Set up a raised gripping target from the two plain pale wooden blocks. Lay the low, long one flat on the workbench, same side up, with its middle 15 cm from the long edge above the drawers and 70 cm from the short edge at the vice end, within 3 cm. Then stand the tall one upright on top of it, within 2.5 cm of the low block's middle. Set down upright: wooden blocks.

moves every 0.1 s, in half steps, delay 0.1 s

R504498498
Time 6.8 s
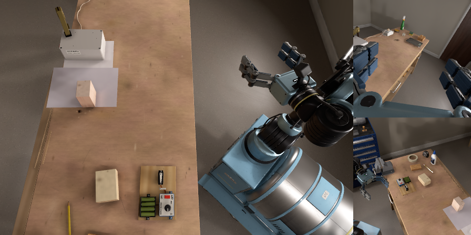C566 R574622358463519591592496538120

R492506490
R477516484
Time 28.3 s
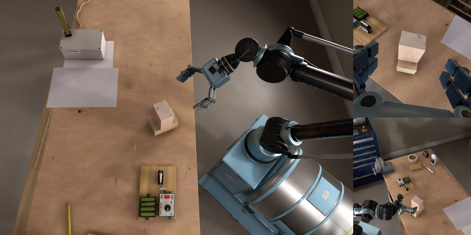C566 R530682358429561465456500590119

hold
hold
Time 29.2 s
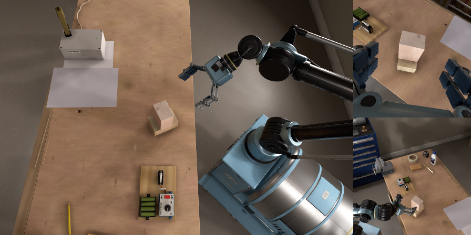C566 R531681359429561465456500590119

done
